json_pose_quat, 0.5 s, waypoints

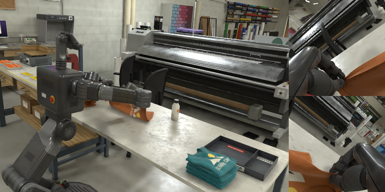R 538 -231 152, 39 0 -92, 92 0 39, 0, tips 16 39 125, 22 53 126, 2 50 127, -13 47 122, -28 49 109. L 535 135 150, 39 0 -92, -92 -1 -39, 0, tips 16 -39 124, 23 -52 126, 5 -49 125, -13 -47 122, -28 -49 109. Base. Camera -809 -1375 778, 72 62 -31, 66 -75 6
{"right": {"position": [0.538, -0.231, 0.152], "rotation": [0.138, 0.692, 0.695, 0.140], "gripper": 0.000, "thumb": [0.016, 0.039, 0.125], "index": [0.022, 0.053, 0.126], "middle": [0.002, 0.050, 0.127], "ring": [-0.013, 0.047, 0.122], "little": [-0.028, 0.049, 0.109]}, "left": {"position": [0.535, 0.135, 0.150], "rotation": [0.140, -0.696, 0.690, -0.141], "gripper": 0.000, "thumb": [0.016, -0.039, 0.124], "index": [0.023, -0.052, 0.126], "middle": [0.005, -0.049, 0.125], "ring": [-0.013, -0.047, 0.122], "little": [-0.028, -0.049, 0.109]}, "base": [0.000, 0.000, 0.000]}

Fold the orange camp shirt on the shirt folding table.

{"right": {"position": [0.490, -0.229, 0.107], "rotation": [0.134, 0.692, 0.696, 0.136], "thumb": [0.019, 0.071, 0.110], "index": [0.019, 0.035, 0.118], "middle": [0.005, 0.040, 0.121], "ring": [-0.013, 0.048, 0.122], "little": [-0.028, 0.050, 0.109]}, "left": {"position": [0.487, 0.135, 0.108], "rotation": [0.134, -0.697, 0.691, -0.135], "thumb": [0.018, -0.068, 0.111], "index": [0.019, -0.033, 0.118], "middle": [0.004, -0.042, 0.121]}}
